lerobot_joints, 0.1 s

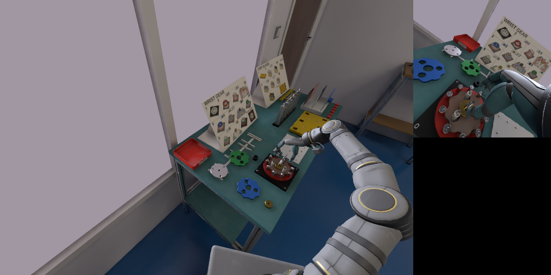R joints 48 63 60 59 -12 72 -62, 566 -68 918, -18 12 -98, 55 84 0, 45, tips 12 7 106, 19 74 107, 5 56 100. Torso joints 505. Base. Camera 21 175 1483, 72 15 -68, 20 -98 0
{"j1.pos": 48.4, "j2.pos": 63.4, "j3.pos": 59.6, "j4.pos": 59.3, "j5.pos": -12.5, "j6.pos": 71.8, "j7.pos": -61.9, "grip.pos": 55, "thumb_x.pos": 12.4, "thumb_y.pos": 7.3, "thumb_z.pos": 105.5, "index_x.pos": 18.6, "index_y.pos": 73.7, "index_z.pos": 107.0, "middle_x.pos": 4.5, "middle_y.pos": 55.5, "middle_z.pos": 99.9, "t1.pos": 505.1, "forward.pos": 0.0, "left.pos": 0.0, "turn_left.pos": 0.0}

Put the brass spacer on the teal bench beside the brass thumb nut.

{"j1.pos": 48.4, "j2.pos": 63.4, "j3.pos": 59.6, "j4.pos": 59.4, "j5.pos": -12.5, "j6.pos": 71.8, "j7.pos": -61.9, "grip.pos": 73, "thumb_x.pos": 12.4, "thumb_y.pos": -10.7, "thumb_z.pos": 103.5, "index_x.pos": 12.6, "index_y.pos": 88.7, "index_z.pos": 104.0, "middle_x.pos": 5.5, "middle_y.pos": 36.5, "middle_z.pos": 63.9, "t1.pos": 505.2, "forward.pos": 0.0, "left.pos": 0.0, "turn_left.pos": 0.0}
